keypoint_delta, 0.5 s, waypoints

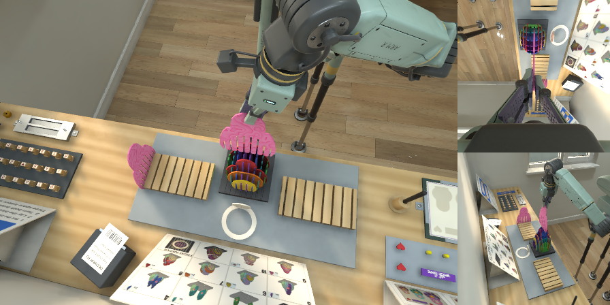R 18 440 256, -24 97 5, -20 0 -98, 2. Camera 1650, -5 92 38, 100 6 0

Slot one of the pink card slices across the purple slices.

R500514500499499495501499504
